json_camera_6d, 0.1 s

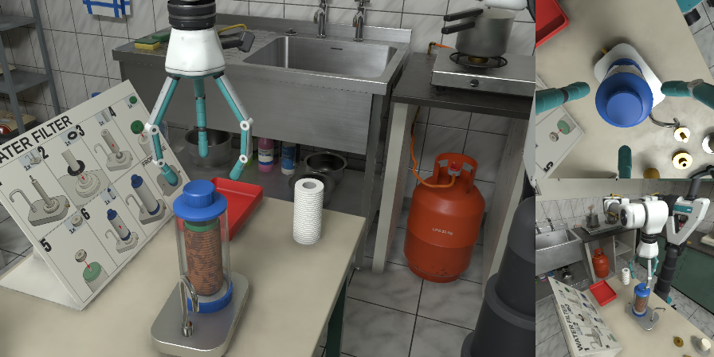R -94 -19 728, 0 87 50, 11 49 -86, 86, tips 0 -48 200, 43 25 200, -43 25 200. Camera 618, 0 -87 -49
{"arm": {"position": [-0.094, -0.019, 0.728], "rotation": [0.994, -0.058, 0.097, 0.113, 0.494, -0.862], "gripper": 0.086, "thumb": [0.000, -0.048, 0.200], "index": [0.043, 0.025, 0.200], "middle": [-0.043, 0.025, 0.200]}}

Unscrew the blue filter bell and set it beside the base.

{"arm": {"position": [-0.100, -0.006, 0.725], "rotation": [0.990, -0.066, 0.126, 0.142, 0.486, -0.862], "gripper": 0.059, "thumb": [0.000, -0.030, 0.197], "index": [0.021, 0.012, 0.196], "middle": [-0.021, 0.012, 0.196]}}
